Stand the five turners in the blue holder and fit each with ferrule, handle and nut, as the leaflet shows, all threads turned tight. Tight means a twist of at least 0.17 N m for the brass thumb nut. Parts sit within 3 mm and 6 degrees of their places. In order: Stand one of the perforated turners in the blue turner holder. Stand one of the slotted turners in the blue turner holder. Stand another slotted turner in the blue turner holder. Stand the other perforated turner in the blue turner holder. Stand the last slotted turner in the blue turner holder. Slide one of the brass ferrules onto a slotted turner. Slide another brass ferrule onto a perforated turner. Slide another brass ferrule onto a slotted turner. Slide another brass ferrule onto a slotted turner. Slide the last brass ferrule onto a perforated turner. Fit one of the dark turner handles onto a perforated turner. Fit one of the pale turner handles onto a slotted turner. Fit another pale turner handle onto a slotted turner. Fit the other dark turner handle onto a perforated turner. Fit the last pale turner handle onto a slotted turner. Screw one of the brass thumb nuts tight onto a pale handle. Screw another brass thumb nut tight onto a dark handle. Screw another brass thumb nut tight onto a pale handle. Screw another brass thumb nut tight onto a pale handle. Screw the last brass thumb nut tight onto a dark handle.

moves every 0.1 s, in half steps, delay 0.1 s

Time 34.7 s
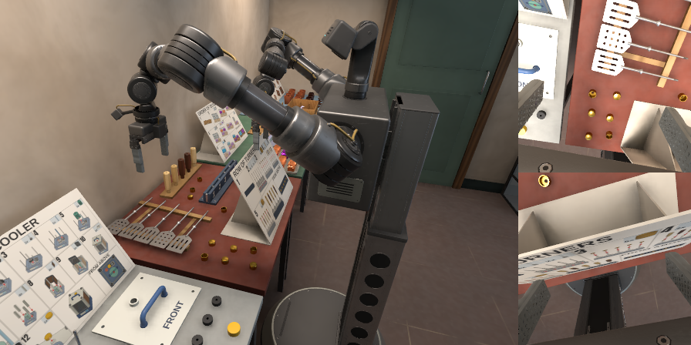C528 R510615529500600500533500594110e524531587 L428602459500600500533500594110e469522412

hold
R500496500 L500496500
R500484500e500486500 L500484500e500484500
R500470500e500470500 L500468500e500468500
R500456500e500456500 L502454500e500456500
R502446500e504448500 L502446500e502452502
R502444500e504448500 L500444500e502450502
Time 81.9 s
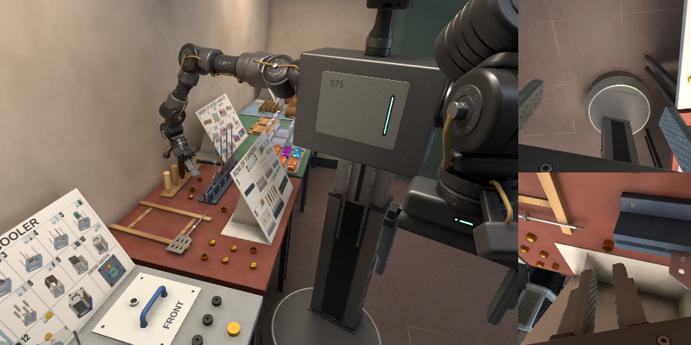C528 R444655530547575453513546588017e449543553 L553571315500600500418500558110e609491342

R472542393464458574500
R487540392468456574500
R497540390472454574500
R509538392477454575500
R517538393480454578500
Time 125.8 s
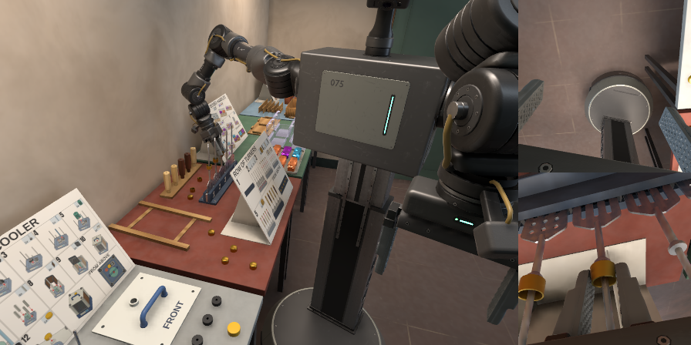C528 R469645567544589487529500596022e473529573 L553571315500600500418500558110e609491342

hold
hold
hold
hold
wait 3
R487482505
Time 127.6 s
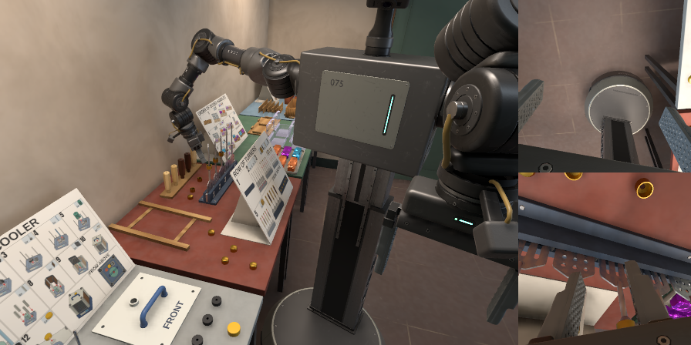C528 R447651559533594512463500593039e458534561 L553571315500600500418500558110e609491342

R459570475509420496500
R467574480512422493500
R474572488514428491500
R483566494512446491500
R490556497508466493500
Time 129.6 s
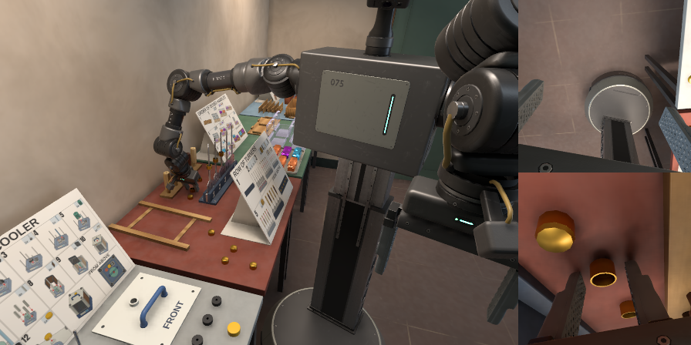C528 R436683553516588544406500533032e440563536 L553571315500600500418500558110e609491342

hold
hold
hold
R503476501
R503448501499504503500
R506416504496522506500
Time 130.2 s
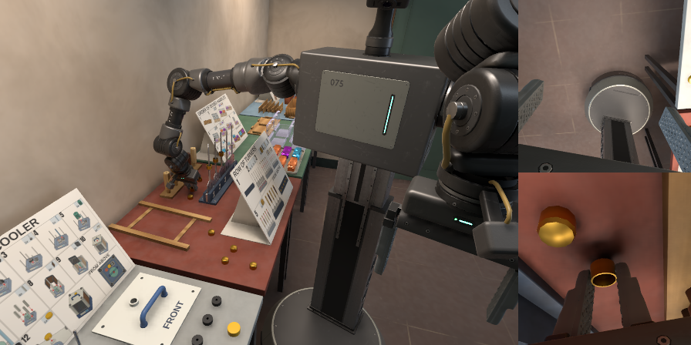C528 R436680553516588544406500533022e440562537 L553571315500600500418500558110e609491342

R514398508490542508500
R524386519488560509500e551402584
R532386529488570509500e567406586
R543392540489576506500e582410587
R550396547491578504500
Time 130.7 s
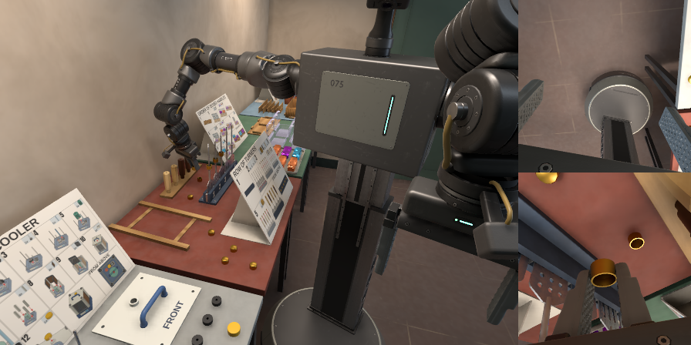C528 R441653557524593528429497571022e450540554 L553571315500600500418500558110e609491342

R558406557493578498500
R563408564494580496500
R566414567496580491500
R566418567498576488500
R566420567500572483500
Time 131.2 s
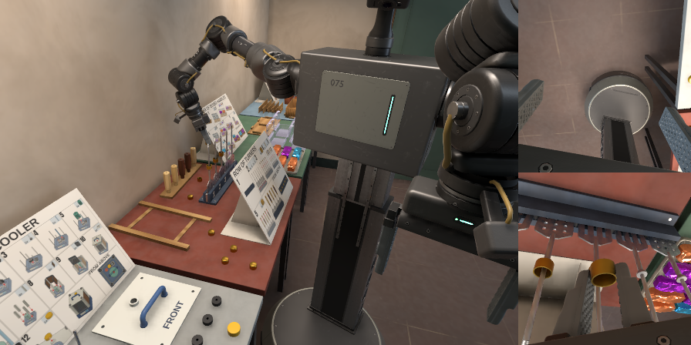C528 R456630572537593502490502599022e472522570 L553571315500600500418500558110e609491342

R561426565502562482500
R548438553501544487500
R536456538502524493500
R520478520
R507492506
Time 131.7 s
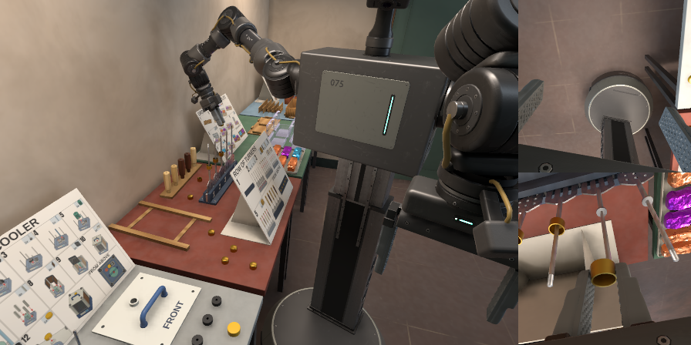C528 R469615585544589486529500596022e483514574 L553571315500600500418500558110e609491342

hold
hold
hold
hold
R516502496e516504509
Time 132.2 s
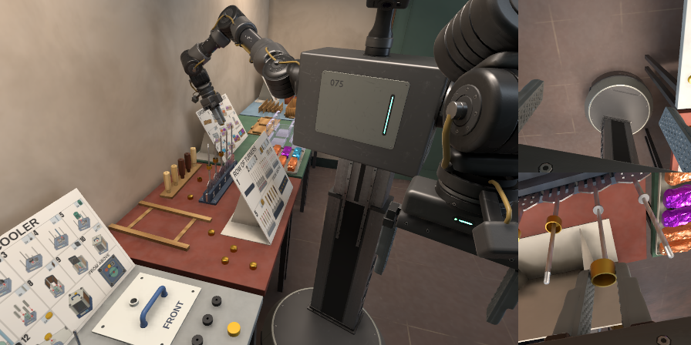C528 R469615585544589487529500596022e483513574 L553571315500600500418500558110e609491342

R529504493
R529504493
R519504495
R507506497
R502508499
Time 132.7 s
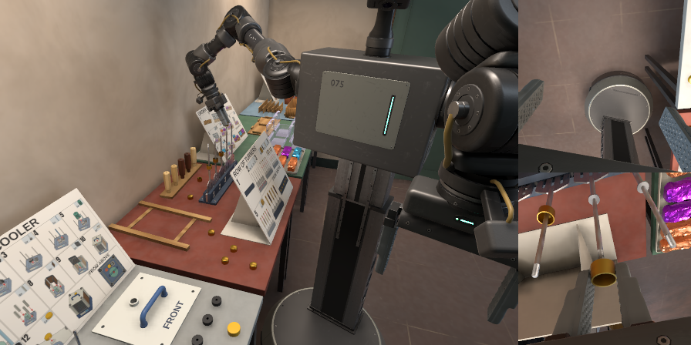C528 R474616584544589487529500596022e488513576 L553571315500600500418500558110e609491342

R500512500
R500514500
hold
hold
hold
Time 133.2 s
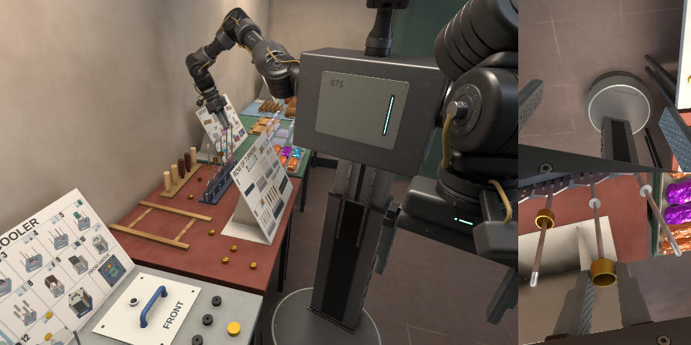C528 R474618584544589487529500596022e487515576 L553571315500600500418500558110e609491342

hold
R500512500
R500528500
R500550500
R500566500
R500580500
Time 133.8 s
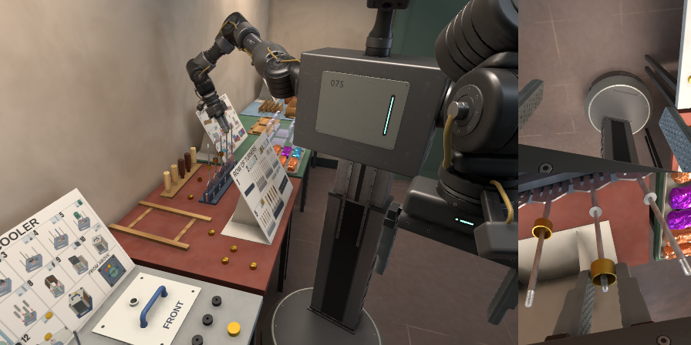C528 R474625584545588486529500596022e486519577 L553571315500600500418500558110e609491342

R500582500
R500570500
R500552500
R500534500
R500522500
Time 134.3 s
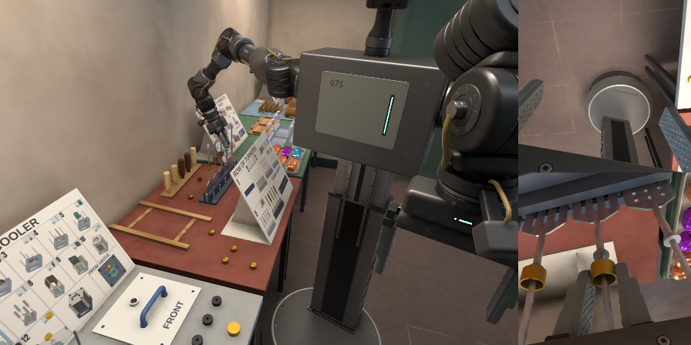C528 R474643584545588486529500596022e481532578 L553571315500600500418500558110e609491342

hold
hold
hold
R500500500500500500517
hold
hold
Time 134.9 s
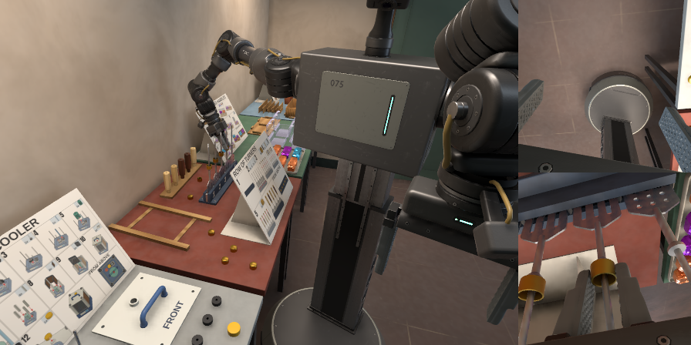C528 R474645584544589487529500596024e480534578 L553571315500600500418500558110e609491342

hold
hold
hold
R487484505
R471468509
R459466505499494503500
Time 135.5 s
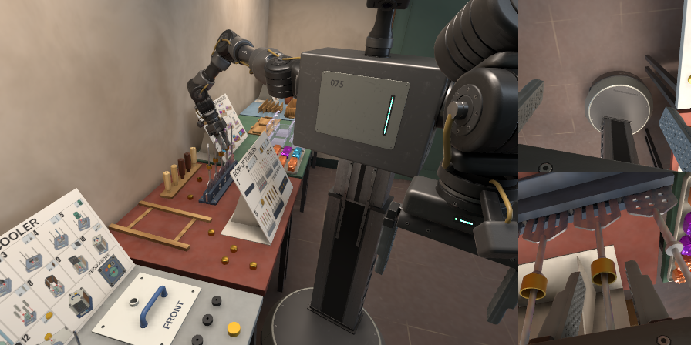C528 R472643585544589487529500596039e480534577 L553571315500600500418500558110e609491342

R452478499500484504500
R452508492498462511500
R455538489496442518500
R461552487497428520500
R461554487499422520500
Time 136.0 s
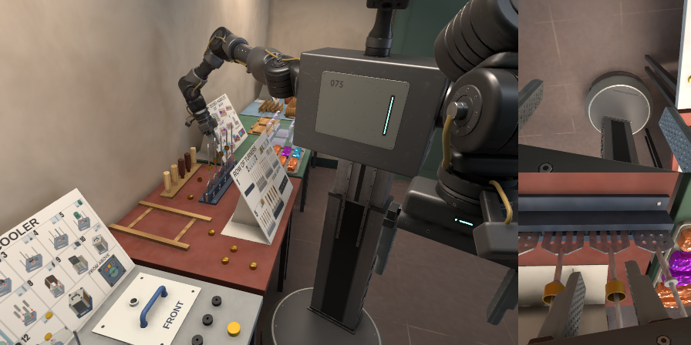C528 R461644583538592497499503600039e474531574 L553571315500600500418500558110e609491342

R461554487501420515500
R461554487504420511500e467520480
R461552487507420506500
R461552487508420504500
R462552489513420500500
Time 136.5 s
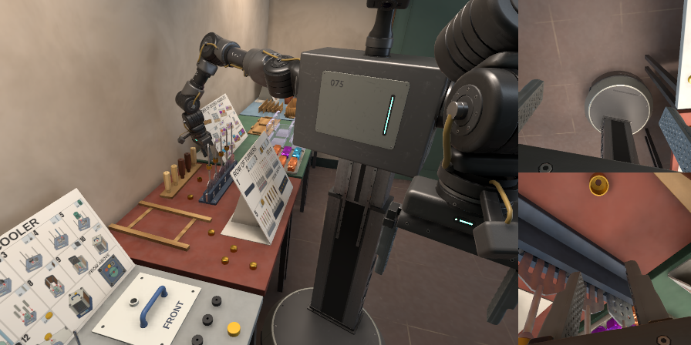C528 R451658580522595521434499575039e466536568 L553571315500600500418500558110e609491342

R462552489516420496500e432532438
R464552490516424492500e428542427
R471552492517430489500e435550430
R476550492514446492500
R485546493511464494500
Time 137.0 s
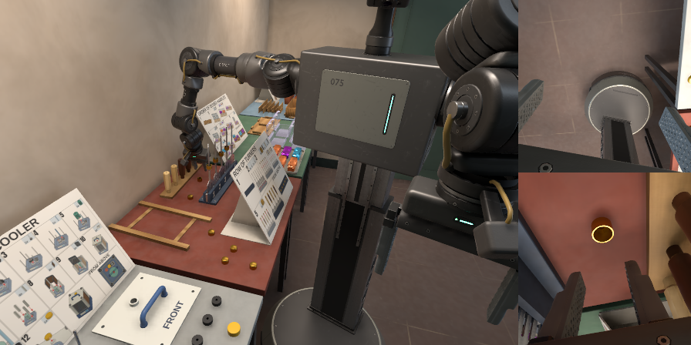C528 R442671578507590543402498519039e449545553 L553571315500600500418500558110e609491341

R493528498
R500510500502496499500
hold
hold
hold
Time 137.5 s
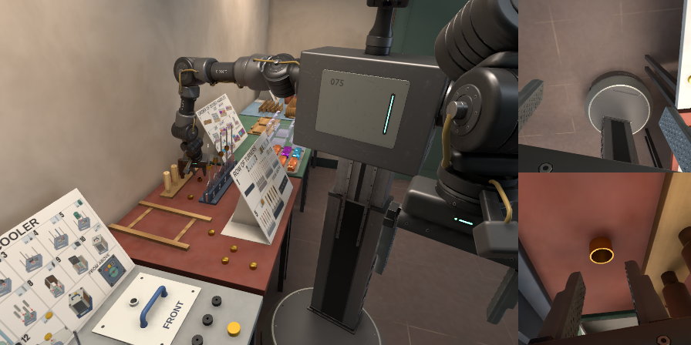C528 R441676577503589546400500508039e445552547 L553571315500600500418500558110e609491341

R497512499
R497526497
R499532498
R501530497e494532483
R502518499e500520496
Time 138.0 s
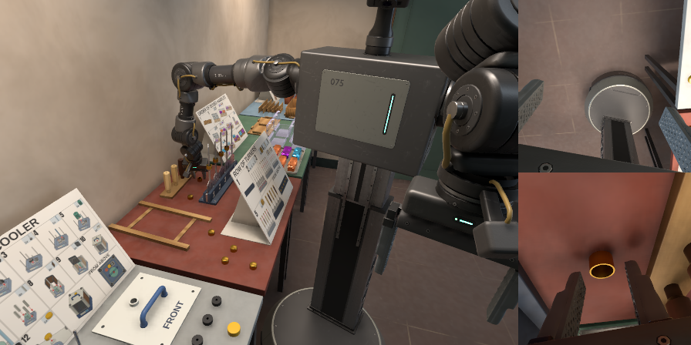C528 R440681577503589546400500508039e443556544 L553571315500600500418500558110e609491341

hold
hold
R500500500500500500461
R500500500
hold
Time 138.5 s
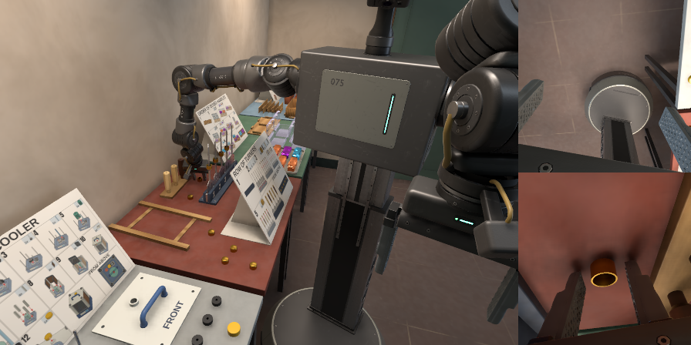C528 R441683577504588546400500508039e443558543 L553571315500600500418500558110e609491341

hold
hold
hold
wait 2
R503478501
R506452504498504501500
